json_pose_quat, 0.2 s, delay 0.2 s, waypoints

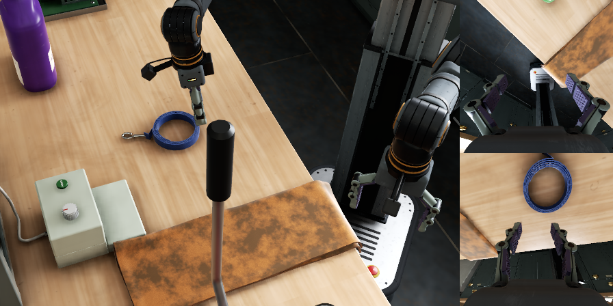R 404 -367 102, -7 12 -99, -85 -52 0, 57. L 599 83 204, 0 0 -100, 0 -100 0, 106. Camera 1313 58 1103, -61 -23 -75, -39 92 3
{"right": {"position": [0.404, -0.367, 0.102], "rotation": [0.037, -0.871, 0.487, 0.061], "gripper": 0.057}, "left": {"position": [0.599, 0.083, 0.204], "rotation": [0.001, -1.000, 0.000, 0.001], "gripper": 0.106}}

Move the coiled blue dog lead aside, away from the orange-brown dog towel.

{"right": {"position": [0.377, -0.433, 0.096], "rotation": [-0.003, -0.883, 0.466, 0.048], "gripper": 0.055}, "left": {"rotation": [0.000, -1.000, 0.000, 0.000]}}
